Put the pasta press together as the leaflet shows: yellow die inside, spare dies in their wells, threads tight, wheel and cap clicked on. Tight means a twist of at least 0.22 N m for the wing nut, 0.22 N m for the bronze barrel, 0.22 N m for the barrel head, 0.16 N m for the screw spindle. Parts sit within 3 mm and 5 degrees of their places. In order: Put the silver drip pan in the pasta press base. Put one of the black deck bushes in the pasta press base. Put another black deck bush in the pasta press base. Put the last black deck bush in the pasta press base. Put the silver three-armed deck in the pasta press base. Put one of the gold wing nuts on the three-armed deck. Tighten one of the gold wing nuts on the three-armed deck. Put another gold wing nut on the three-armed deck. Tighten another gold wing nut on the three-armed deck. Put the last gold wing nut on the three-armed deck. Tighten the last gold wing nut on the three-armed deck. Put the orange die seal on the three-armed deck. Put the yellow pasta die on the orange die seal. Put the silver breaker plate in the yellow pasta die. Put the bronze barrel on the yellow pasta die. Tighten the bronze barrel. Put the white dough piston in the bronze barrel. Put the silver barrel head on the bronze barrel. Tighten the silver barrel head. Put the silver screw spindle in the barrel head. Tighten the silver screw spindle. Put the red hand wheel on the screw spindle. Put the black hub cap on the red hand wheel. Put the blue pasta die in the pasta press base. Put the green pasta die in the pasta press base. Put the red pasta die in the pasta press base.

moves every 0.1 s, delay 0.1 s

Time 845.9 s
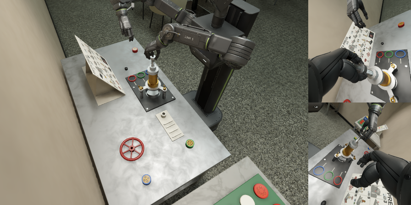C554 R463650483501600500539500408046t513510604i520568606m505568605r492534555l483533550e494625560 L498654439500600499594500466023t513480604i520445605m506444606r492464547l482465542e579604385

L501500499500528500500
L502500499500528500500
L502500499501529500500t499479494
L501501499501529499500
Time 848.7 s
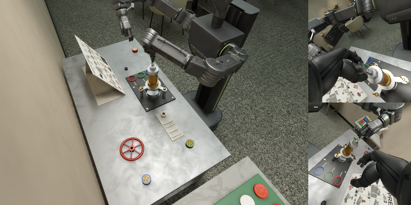C554 R463651483501600500539500408046t513510604i520568606m505568605r492534555l483533550e494625560 L497654439500600501502501400030t513483605i521440606m506440606r492464547l482465542e559629383

Lt499506500r500502505l501502504
Li500498500r500501503l500501505
Lr500500502
Lr500500502
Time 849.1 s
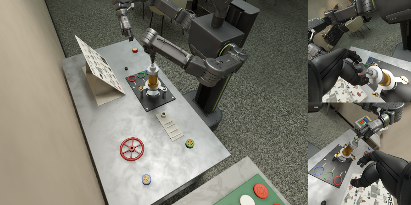C554 R463650483501600500539500408046t513510604i520568606m505568605r492534555l483533550e494625560 L498654439500600500502500400049t513491604i520430605m506430605r492466552l482467547e559628383

Ll500500501
L501498500500498500500r500500502l500500501e502492502
L501498500500491500500e507489499
L502498500500481500500e514486494
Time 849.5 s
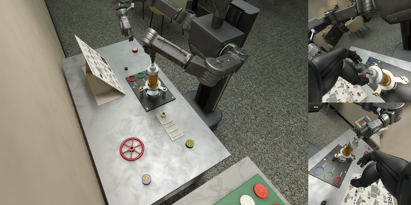C554 R463651483501600500539500408046t513510604i520568606m505568605r492534555l483533550e494625560 L497654439500600500503500400049t512491605i520430605m506430605r492466554l482468550e559628383

L502499499499467500500r500500501e523484489
L502499499500454500500e531478488
L502499499500446500500e536470492
L502499500500442501500e536461499
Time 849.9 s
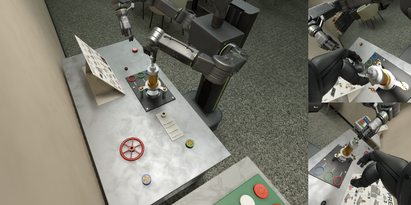C554 R463651483501600500539500408046t513510604i520568606m505568605r492534555l483533550e494625560 L497654439501600499538499407049t512491605i520430605m506430605r492466555l482468550e566623381

L502499500500440501500e534453510
L502499500500440502500e530447523
L502499500500440502500e526443537
L502498501500440502500e520442550
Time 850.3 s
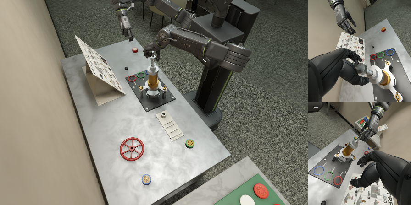C554 R463650483501600500539500408046t513510604i520568606m505568605r492534555l483533550e494625560 L498654439501600499586499449049t512491605i520430605m506430605r492466555l482468550e576609382

L501498500500439501500e510451555
L501498499499439501500e500463552
L501499499499439501500e489477547
L501499499498439501500e478489539
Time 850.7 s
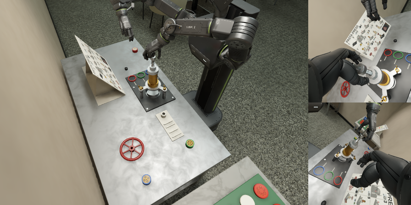C554 R463650483501600500539500408046t513510604i520568606m505568605r492534555l483533550e494625560 L498654439501600500599499512049t512491605i520430605m506430605r492466555l482468550e581593397

L501499500498439501500e474493541
L501499500498439501500e472495546
L501499500498439501500e474495554
L502499500498440501500e476497560
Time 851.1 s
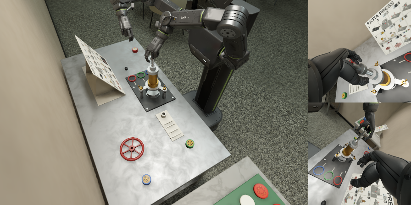C554 R463651483501600500539500408046t513510604i520568606m505568605r492534555l483533550e494625560 L498654439500600500565500576049t512491605i520430605m506430605r492466555l482468550e573589414

L502499501498447501500e482497563
L502499501499458500500e488498563
L502499501499473500500e494499548
Le497500529
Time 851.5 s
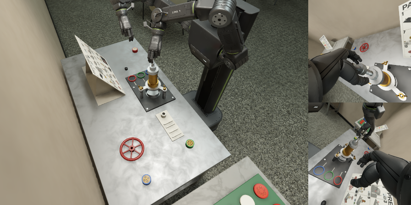C554 R463651483501600500539500408046t513510604i520568606m505568605r492534555l483533550e494625560 L498654439500600499519501598049t512491605i520430605m506430605r492466555l482468550e569588433

L502499500500494500500
L501499499t500498500i500502500m500502500
Lt500492500i500508500m500508500
Lt500488500i500512500m500512500
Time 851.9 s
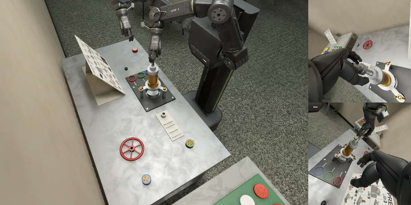C554 R463650483501600500539500408046t513510604i520568606m505568605r492534555l483533550e494625560 L498654439500600499514501599047t512491605i520431605m506431605r492466555l482468550e569588436

Lt500489500i500512500m500512500
Lt500489500i500512500m500512500
Lt500491500i500505500m500505500
Lt500497499i499501500m499502499
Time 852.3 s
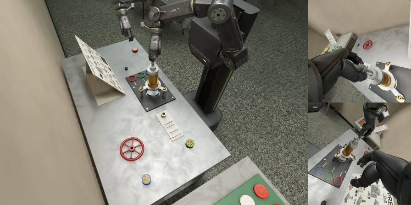C554 R463650483501600500539500408046t513510604i520568606m505568605r492534555l483533550e494625560 L498654439501600499514501599025t512480605i521444606m506443606r492466555l482468550e569588436

Lt501489496i499504498m499505497r500499498l501499499
Lt502481494i498508497m499509496r500500497l501500498
Lt502480494i499510497m500510496
Lt502479494i499511497m500511496r500500498l500500498
Lr500500498l500500498
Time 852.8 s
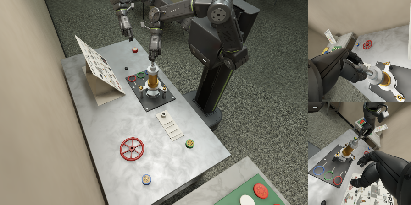C554 R463650483501600500539500408046t513510604i520568606m505568605r492534555l483533550e494625560 L498654439501600499514501599023t513479604i520444605m505443605r492466553l483467548e569588436

Lr500500498
Li498510497r500500498l501499498
hold
Lr500500498l500500498
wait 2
L502500500500502500500r500499498l500499499
L502500500500506500500
L502500500500512500500
